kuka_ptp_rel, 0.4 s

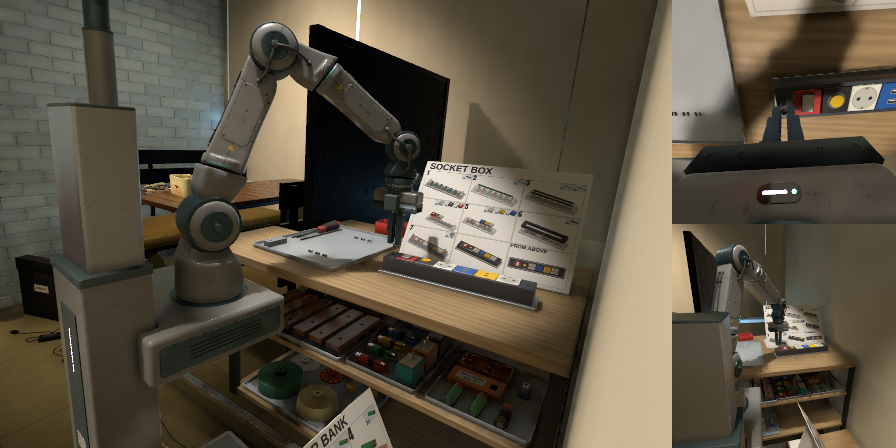R joints 14 16 -23 112 8 53 -49, 424 -239 84, 0 0 -100, 16 -99 0, 8. Torso joints 462. Base. Camera -367 -729 323, 74 64 -22, 66 -75 5

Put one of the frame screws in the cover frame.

PTP_REL {A1 0.11, A2 0.36, A3 0.11, A4 0.25, A5 0.19, A6 -0.58, A7 -0.14}
GRIP(0.2)
